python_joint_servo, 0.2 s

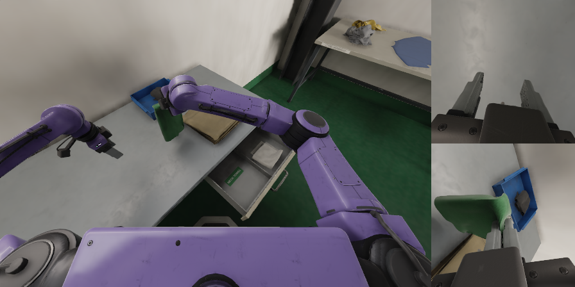R joints 84 4 101 85 -107 -70 -21, 558 195 1057, 53 53 -66, 58 35 74, 7. L joints 72 93 103 115 -60 -95 6, 421 423 933, 8 -7 -99, -71 -71 -1, 60. Torso joints 750. Base. Head 0 57. Camera 120 1 1453, 54 0 -84, 0 -100 0
right.servo_j([1.471, 0.066, 1.756, 1.476, -1.859, -1.230, -0.365])
right.gripper.move(0.007)
left.servo_j([1.255, 1.623, 1.804, 2.011, -1.055, -1.665, 0.105])
left.gripper.move(0.060)
torso.move(0.750)
base.move(0.000, 0.000, 0.000)
head.move(0.000, 1.000)

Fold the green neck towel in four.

right.servo_j([1.442, 0.087, 1.714, 1.495, -2.014, -1.062, -0.535])
right.gripper.move(0.004)
left.servo_j([1.255, 1.632, 1.802, 2.018, -1.059, -1.659, 0.135])
